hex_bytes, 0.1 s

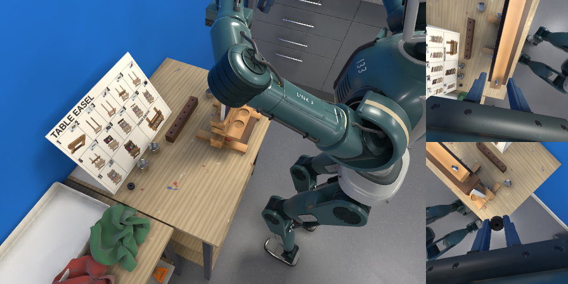R 179 518 923, -27 95 -18, -55 0 84, 24. L 45 498 663, 0 100 1, 92 1 -38, 40. Base. Camera 921, 1 82 57, 100 -1 0

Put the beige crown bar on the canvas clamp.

83F7E67FC81A7CC7BAFEE6E67EA82A800800800A2A800800800
